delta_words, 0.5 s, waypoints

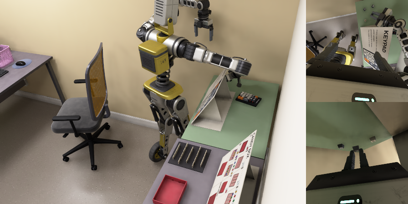R 408 1145 1670, -32 71 63, -89 1 -45, 15. L 236 774 1642, 0 100 0, 67 0 -75, 110. Base. Camera 1197, -8 61 79, 99 12 0

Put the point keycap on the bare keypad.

R right 37 up 17 near 117 ccw 15 tipleft 1 close 3 L right 0 B500500500
